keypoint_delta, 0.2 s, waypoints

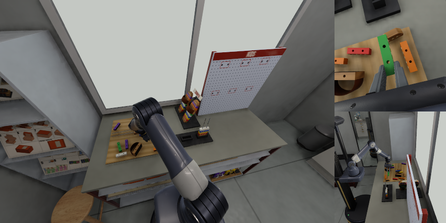R -99 750 496, 49 87 10, 21 0 -98, 19. Base. Head -12 43. Camera 843, 0 68 73, 100 0 0

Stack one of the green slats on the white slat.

R549466511504500492500500513 B500499500
